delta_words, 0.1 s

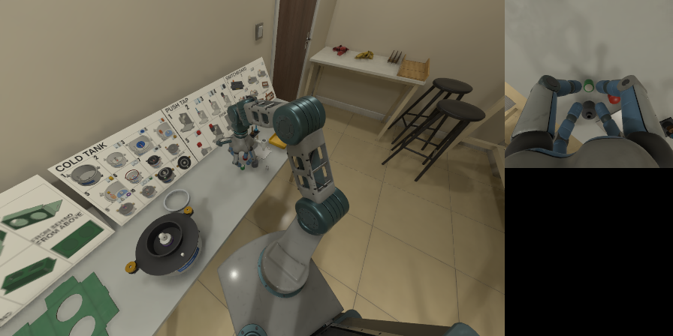R -49 611 564, 0 100 0, 44 0 90, 42, tips 0 -31 157, 30 0 157, 0 30 157, -30 0 157. Base. Camera 678, 0 77 64, 100 0 0

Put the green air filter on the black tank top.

R left 1 down 6 open 1t500500500i500500500m500500500r500500500 B500500500
